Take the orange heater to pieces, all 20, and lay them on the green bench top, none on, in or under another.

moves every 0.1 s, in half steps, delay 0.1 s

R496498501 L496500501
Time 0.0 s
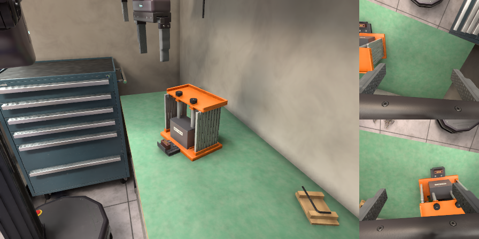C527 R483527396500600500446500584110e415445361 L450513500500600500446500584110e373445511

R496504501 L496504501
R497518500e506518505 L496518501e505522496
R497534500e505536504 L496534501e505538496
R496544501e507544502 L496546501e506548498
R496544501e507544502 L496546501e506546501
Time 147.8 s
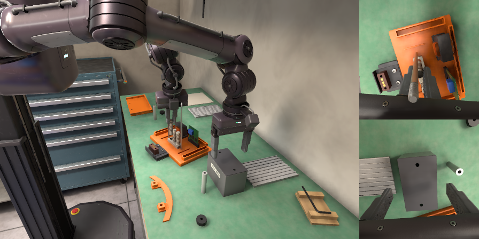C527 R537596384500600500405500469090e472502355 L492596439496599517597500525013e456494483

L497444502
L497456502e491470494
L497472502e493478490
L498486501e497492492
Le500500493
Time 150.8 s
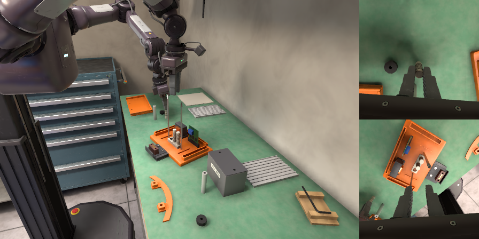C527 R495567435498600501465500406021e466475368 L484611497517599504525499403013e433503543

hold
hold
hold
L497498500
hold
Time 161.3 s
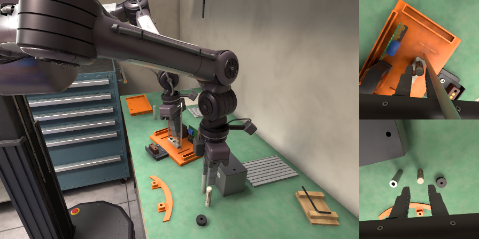C527 R519600362497600500517501401030e459503330 L498608430515599492452500412021e457502493

hold
hold
hold
hold
hold
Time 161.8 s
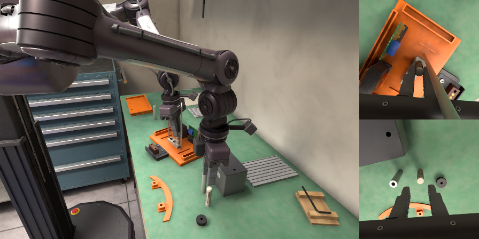C527 R519600362497600500517501401030e459504330 L498607430515599492453500412013e457502493

L498492501
L498484501
L497474502
L497472502
L498460501
L498446501
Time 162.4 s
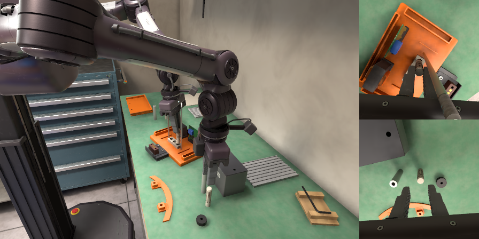C527 R519600362497600500517501401030e459503330 L498601430515598492453500412013e457498495

L497440502
L496440501
L497450502
L498464501
L498482501
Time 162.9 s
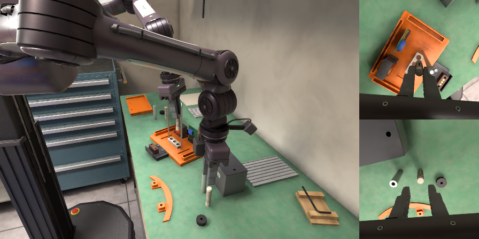C527 R519600362497600500517501401030e459504330 L498587430515599492453500412013e455491497

L498492501
hold
hold
R493484508 L480496500500506500500
R486472518499496498500 L460492500500514500500
R468464541499492498500 L430494510499528498500e489482533
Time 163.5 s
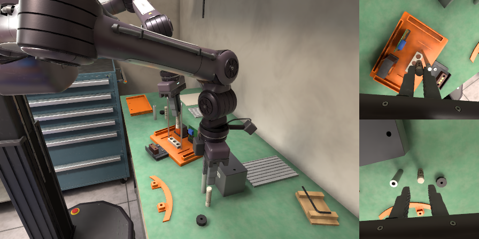C527 R519599363497600500517501402030e459502329 L496586429515599492450500413013e454489498

R450462564500488500532 L402500523498542501500e484480549
R438468581500484500500 L392508543498552501500
R433476587499482498500e508486514 L396516557500558500500
R432482590500480500500e513474525 L406526572500560500500
R432486590500480500500e518472531 L419534582501558502500
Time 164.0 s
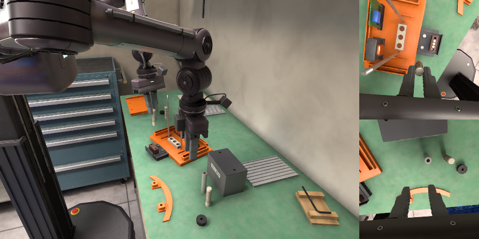C527 R504591382499600499531500405034e459497331 L470588440510598486417501444013e447486517

R431492588502482499500e521480535 L432540590500556503500
R431494588502482499500 L445548593500552503500
R432496590500480500500 L462560590500544500500e464538569
R432500590500480500500 L480566580500536500500e467564569
R438504581503484500500 L492558556500524500500e477568549
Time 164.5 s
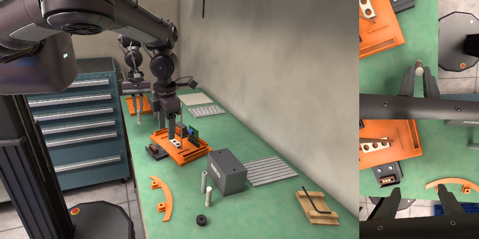C527 R486589407500600499548499412062e466494344 L456602464502598482401500489013e437494537

R447504569503486500500 L497544532502512499500e487552530
R462506546500490500500 L500528513e495538514
R477508522500494500500 L500518503500502500517e499524506
R490506507 L500508500500500500500e500514503
hold
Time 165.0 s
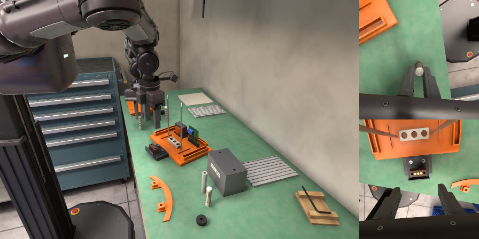C527 R476591421500600500557500418062e471494353 L456612470500598482400499497013e435503542

hold
hold
R497498500
R497498500
hold
hold
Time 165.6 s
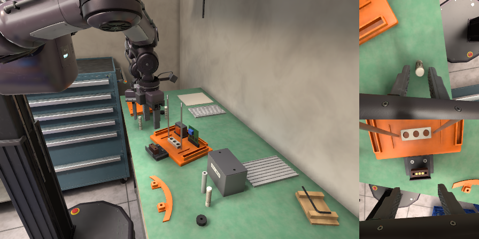C527 R476591421500600500557500418062e470494353 L456612470500598482400500497030e435504542

hold
L499498498
R500500497 L499498496
R499500496
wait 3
R497516500 L499488498
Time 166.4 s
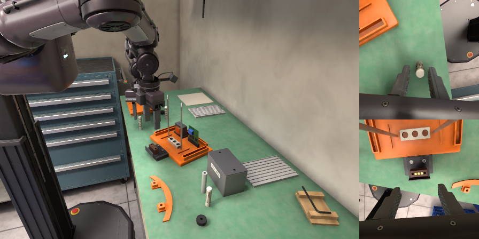C527 R476591420500600500557500418062e470494352 L456612470500598482400500497030e435504542

R497540500 L499476498
R497572500 L499462498
R500596500 L499452498
R497594500 L497458500
R497576500e509542518 L497472500
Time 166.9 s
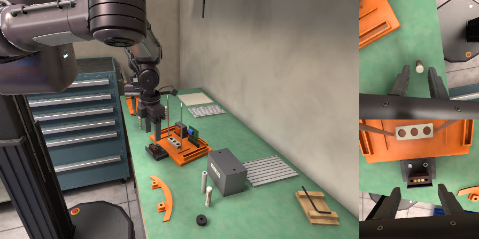C527 R476609421500600500557500418062e474506356 L456603470500598482400500497030e432499543

R497550500e505524514 L497486500
R497528500
R499512498
hold
hold
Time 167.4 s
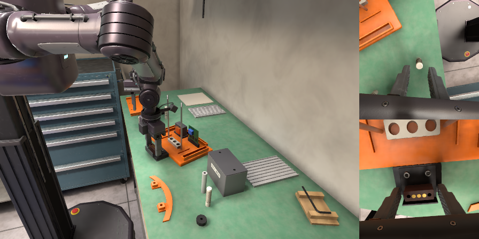C527 R476619421500600500557500418062e474510358 L456600470500598482400500497030e432498544

R497498500500500500476
hold
hold
hold
hold
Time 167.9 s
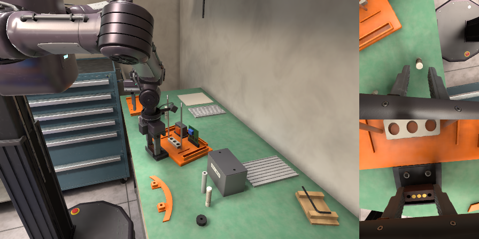C527 R476619421500600500557500418046e474510358 L456600470500598482400500497030e432498544

hold
R499496498
R499492498500500500504
R497484500
R497476500
R498470501
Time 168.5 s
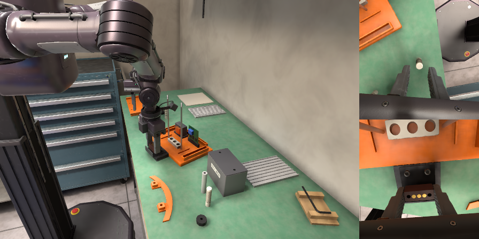C527 R476616421500600500557500418046e474508358 L456600470500598482400500497030e432498544

R499472498
R499478498
R497488500
hold
hold
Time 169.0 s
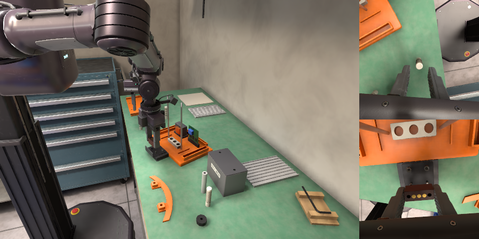C527 R476611421500600500557500418046e473505357 L456600470500598482400500497030e432498544

R500482497
R504464492 L499496498
R514448472500508500500 L499484496500502500500
R528444450500516500500 L504468489502508499487
R542462426500524500500 L515450466504524499500e528462464
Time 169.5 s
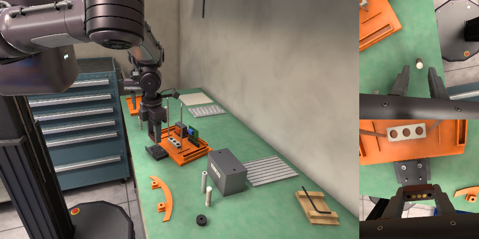C527 R479601415500600500552500414046e470500349 L457597469500598483400500500030e432496543

R554486408500528500500 L529442441507540500500e550452436
R561510400500530500500 L544450422509554498500e564456408
R561530400500532500500 L549464409509564498500e565464390
R557542406500530500500 L551476405508568497500e558470377
R552552412499528498500 L553486406508568494500
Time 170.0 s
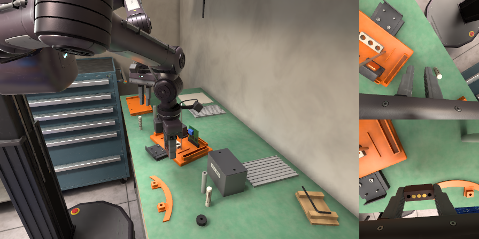C527 R495606389499600500525501403046e461502333 L469586448494600492413499550017e447485517

R546560424500524497500 L553494406507568492500
R536564438500520497500 L551504408507568492500
R525556459499514498500 L548514417504562492500
R513542480499508498500 L542522432502552493500
R504526495 L525524459501534494500
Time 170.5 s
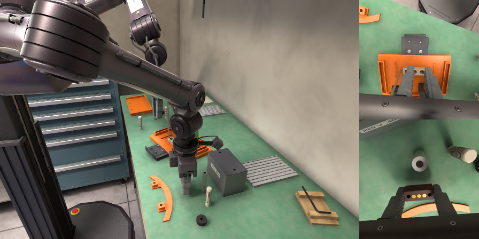C527 R505622374500600500509500400046e460510330 L483588424498600500456499590017e453484484

R498516501499500498514 L510520483499516496500
L502512499
R497500502500500500500 L498504501
L498498501500500500500
hold
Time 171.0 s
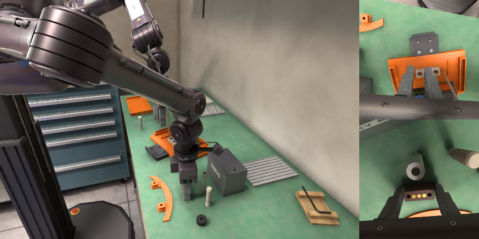C527 R505624374500600500509500400060e461511331 L484591421500600500463500593017e453486480

hold
R498494501
R498480501
R497462500
R500432490
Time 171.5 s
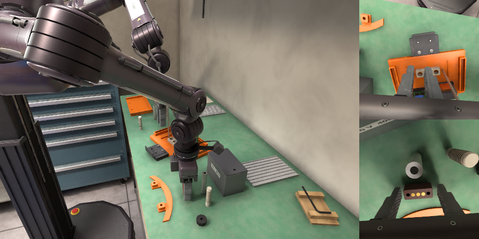C527 R505620373500600500509500400060e460510330 L484591421499600500463499593017e453486480

R501410477
R503404468
R504410462
R505432469
R501458482
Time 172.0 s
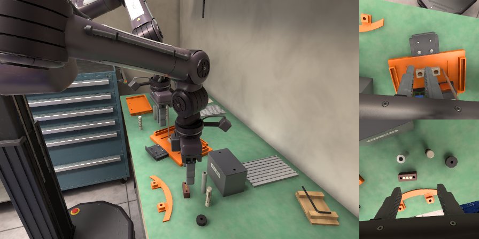C527 R506597365501600500509500400060e451502322 L484591421500600500463499593017e453486480

R500480493
hold
R497498500
hold
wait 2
R498498504 L497500502
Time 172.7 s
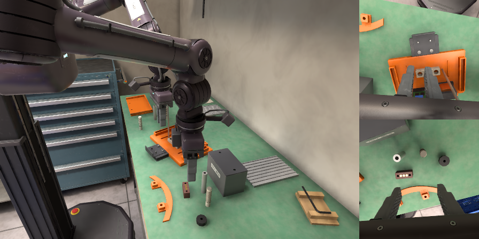C527 R506595364500600500509500400060e451501321 L484591421499600500463499593017e453486480

R496496505 L495500504
hold
R497498502
hold
hold
L500516503500506500500
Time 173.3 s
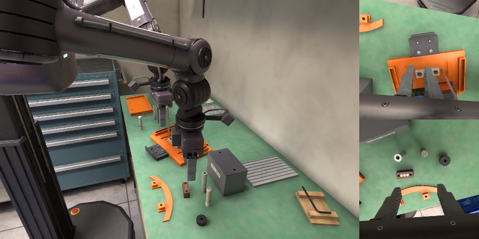C527 R506595364500600500509500400060e451501321 L484591421499600500463499593017e453486481

L500542503499512498500
L500574503499510498500
L497598502
L497596502
L498580501
